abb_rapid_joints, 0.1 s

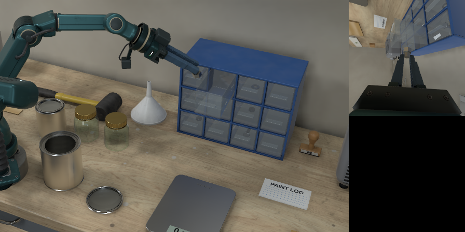R joints 4 26 70 -20 28 34, 503 -113 1175, 82 -22 -52, 35 92 16, 14. Camera 2 -1109 1782, 34 75 -57, 92 -39 4
MoveAbsJ [4.4,25.9,69.7,-19.6,27.6,33.7], vmax, fine, tool0;
g_MoveTo 14.2;

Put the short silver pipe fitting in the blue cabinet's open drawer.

MoveAbsJ [5.4,39.4,49.1,-17.4,33.2,37.0], vmax, fine, tool0;
g_MoveTo 0.0;
